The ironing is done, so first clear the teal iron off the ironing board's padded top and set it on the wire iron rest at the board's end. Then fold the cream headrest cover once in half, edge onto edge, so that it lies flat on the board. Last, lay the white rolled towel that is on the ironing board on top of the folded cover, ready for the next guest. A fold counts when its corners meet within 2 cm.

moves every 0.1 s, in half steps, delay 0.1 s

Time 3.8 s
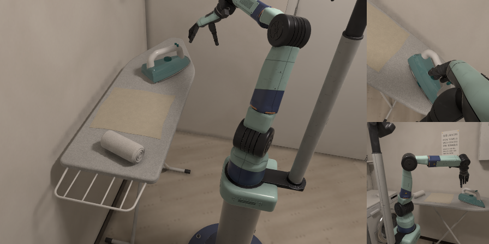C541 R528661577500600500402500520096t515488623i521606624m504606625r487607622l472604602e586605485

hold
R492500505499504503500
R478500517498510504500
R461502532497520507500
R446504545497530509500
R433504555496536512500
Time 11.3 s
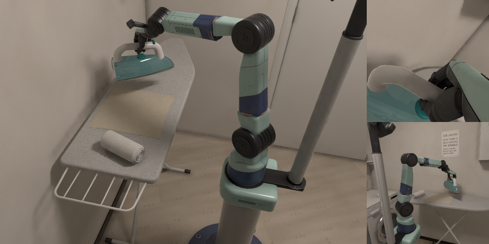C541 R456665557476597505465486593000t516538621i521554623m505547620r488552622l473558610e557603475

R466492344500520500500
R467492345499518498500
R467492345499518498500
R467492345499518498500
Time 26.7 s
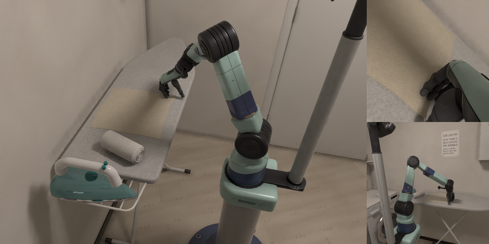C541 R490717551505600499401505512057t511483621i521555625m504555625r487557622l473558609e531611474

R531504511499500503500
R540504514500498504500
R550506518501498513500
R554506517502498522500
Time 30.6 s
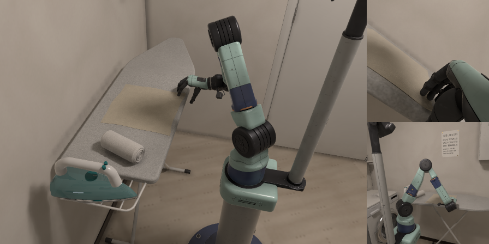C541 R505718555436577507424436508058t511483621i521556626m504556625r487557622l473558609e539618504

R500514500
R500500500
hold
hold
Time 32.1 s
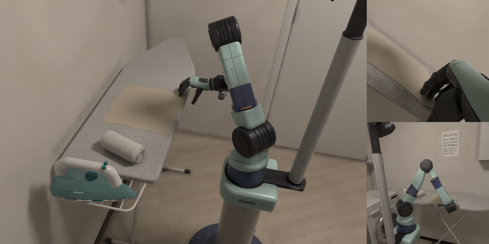C541 R507719555436577507424436508060t511483621i521558626m504558626r487557622l473558609e540618506

R527502501
R523502502
hold
hold
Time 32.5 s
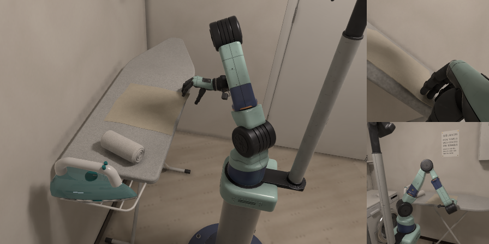C541 R511719555436577507424436508060t511483621i521558626m504558626r487557622l473558609e541619507

R504502502500502500500
R503502501
hold
Rt500503501
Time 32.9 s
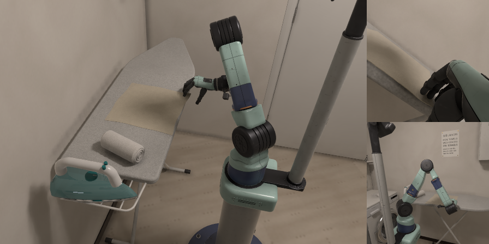C541 R512719555436577507424436508060t511483621i521558626m504559626r487557622l473558609e541619507

Rt504522504
Rt505533505
Rt505541503
Rt505543496
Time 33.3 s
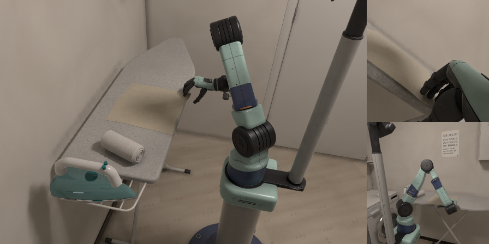C541 R512719555436576507424435509048t513495624i521558626m504559626r487557622l473558609e541619507

Rt506542489
Rt506538485
Rt505534481
Rt505535475
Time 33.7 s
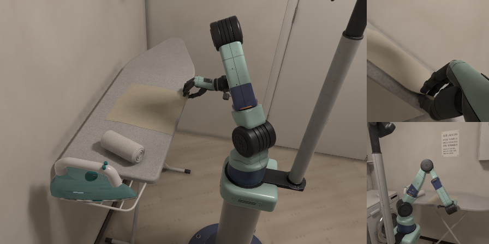C541 R512719555436576507424436509002t520542622i521559627m504559626r487557622l473558609e541619507

Rt504535472
hold
hold
hold
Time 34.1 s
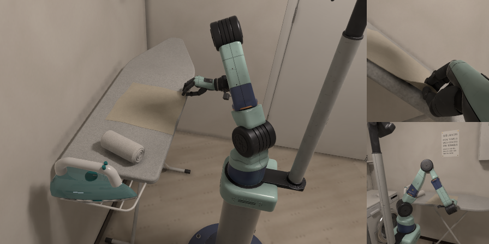C541 R512719555436576508424436509000t521558614i522568628m504562627r487557622l473558609e541619507

hold
R499502503500498500500
R504498507500494500500
R511492514498488501500
R525482527498480501500
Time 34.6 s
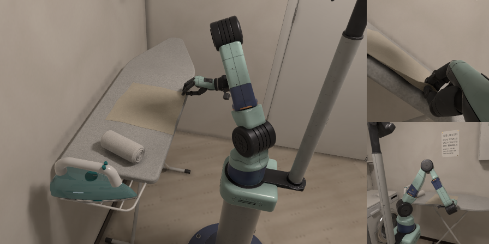C541 R513719556436576507424435508000t520560613i522569628m504562627r487557622l473558609e541619507

R537478538499470503500
R547478551499460503500e526532559
R553486556499454503500e541540571
R556492557498454501500m500496499e552542573
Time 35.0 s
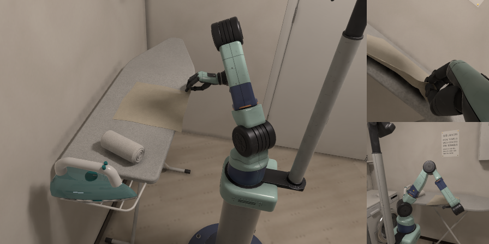C541 R516716560435576499424435499000t520563611i523570628m504560626r487557622l473558609e543622512

R554496553500456500500e557540570
R545498544500464500500e552534555
R533500533500472500500e543528541
R520500520
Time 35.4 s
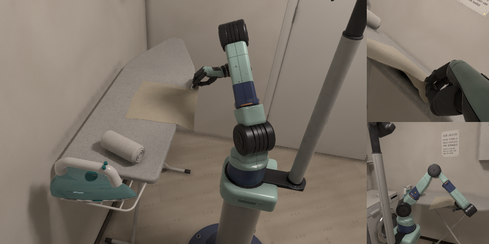C541 R525715568437576483427435480000t520563611i523570628m504559626r487557622l473558609e550628523

hold
R505500504
hold
hold
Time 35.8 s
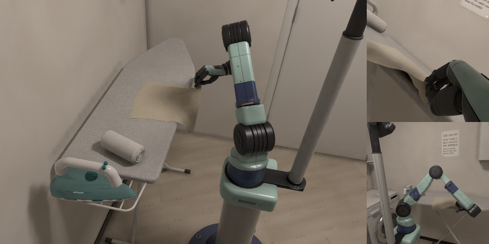C541 R527715570438576479428435476000t520563610i523570628m504559626r487557622l473558609e554630526

hold
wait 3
R489496502500494500500
R477488501498488501500e507498500
R457480504499480503500e517498501
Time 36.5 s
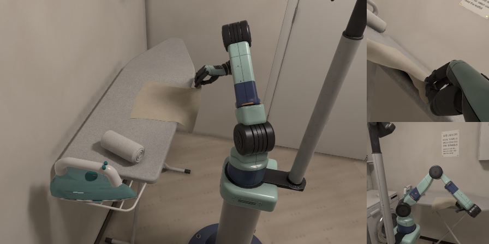C541 R527715570438576479428435476000t520563610i523570628m504559626r487557622l473558609e554630526

R443472504499476503500e530496502
R430466510499476503500e534496502
R424462516500478500500e535498503
R423462524e529500505
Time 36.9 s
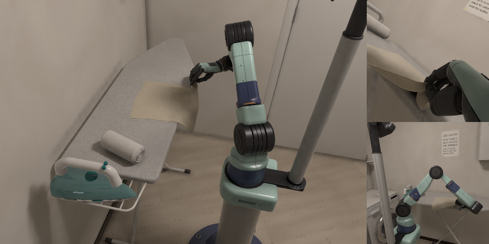C541 R520712570440575472432434469000t520564610i523570628m504559626r487557622l473558609e557629526

R421462529502494499500e514500503
R424464533
R425464534502502496500
R434470531
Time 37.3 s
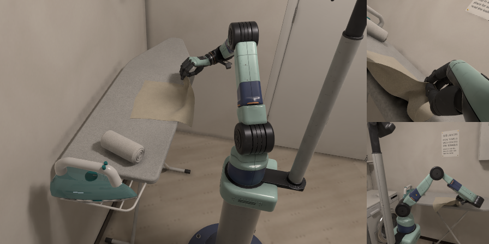C541 R508706574442575469434434465000t520564610i523570628m504559626r487557622l473558609e560629527

R447474525
R465484516
hold
hold
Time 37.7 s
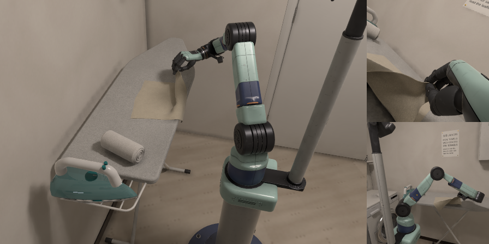C541 R499702578443576470432435465000t520564610i523570628m504559626r487557622l473558609e557630527

hold
hold
hold
hold
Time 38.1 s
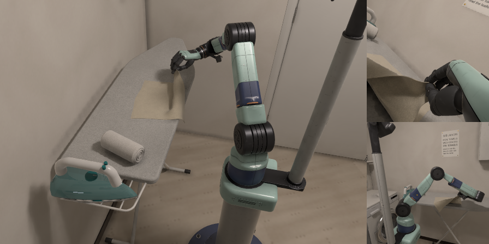C541 R498702578443576470432435465000t520564610i523570628m504559626r487557622l473558609e557630527

hold
hold
hold
hold
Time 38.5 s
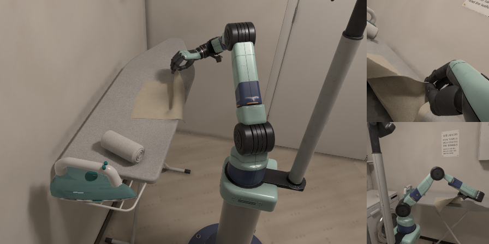C541 R498702578443576470432435465000t520564610i523570628m504559626r487557622l473558609e557630527

hold
hold
hold
hold
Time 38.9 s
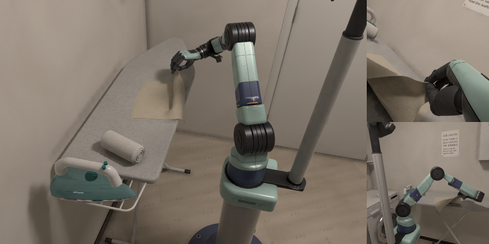C541 R498702578443576470432435465000t520564610i523570628m504559626r487557622l473558609e557630527

R498500501502500499500
R491496504503504493500
R478492507505510485500
R462484511508516476500
R447480513512522466500
R439476516514526460500
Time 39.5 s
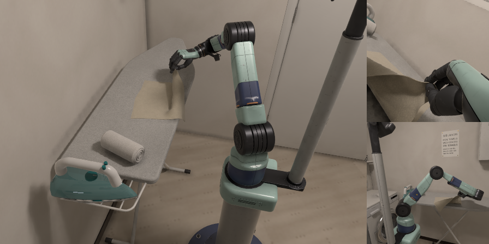C541 R496701579446580473428440466000t520564610i523570628m504559626r487557622l473558609e555628525

R433474517515528457500
R431474518517528456500
R431474518517528456500
R439478516516524461500
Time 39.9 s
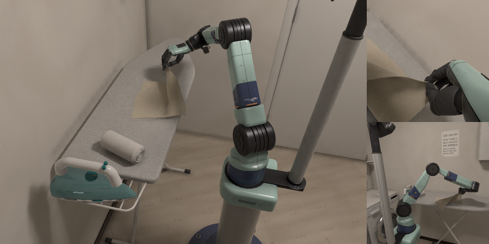C541 R487698581462591485413459473000t520565609i523571628m504558626r487557622l473558609e549622516

R451482513513520468500t504516484
R468488509509514480500
hold
hold
